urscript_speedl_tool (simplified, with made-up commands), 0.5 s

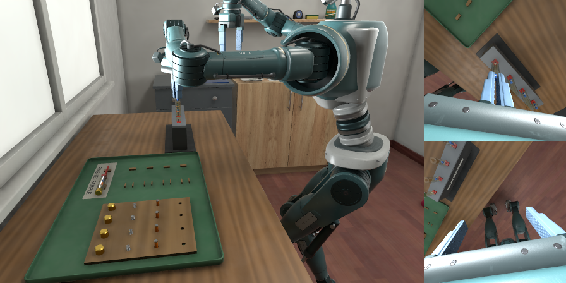R 71 111 1210, 0 100 0, 55 0 84, 110. L -120 247 1034, 0 100 0, -67 0 74, 6. Base. Camera 442, 0 38 93, 100 0 0

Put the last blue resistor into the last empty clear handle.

right: speedl(in_tool([0.000, 0.000, 0.000, 0.00, 0.00, 0.00]), a=5)
right: rq_move(0)
left: speedl(in_tool([0.003, 0.000, 0.014, 0.00, 0.00, 0.00]), a=5)
left: rq_move(255)
set_base([0.000, 0.000, 0.000])
